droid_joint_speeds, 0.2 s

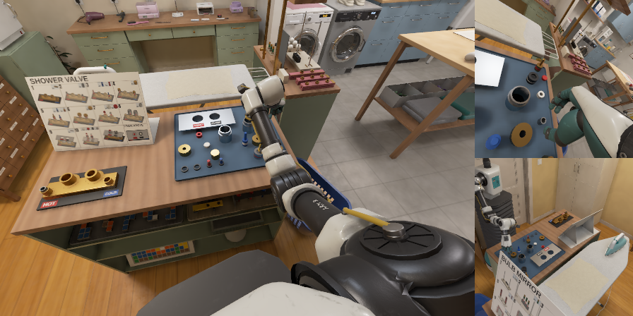R joints 39 16 74 -10 -84 37, 594 -421 120, 0 1 -100, 70 -71 -1, 34, tips 15 22 124, 24 72 125, 6 72 125, -10 40 66, -22 39 59. Torso joints 405. Base. Head -25 50. Camera 67 -36 643, 57 -27 -77, -42 -91 0

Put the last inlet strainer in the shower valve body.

[-0.17, 0.22, -0.12, 0.37, 0.42, -0.28, 0.64, 0.000, 0.000, 0.000, 0.000, 0.000, 0.000, 0.000, 0.000, 0.000, 0.000, 0.000, 0.000, 0.000, 0.000, 0.000, 0.000, 0.000, 0.000, 0.00, 0.00, 0.00]
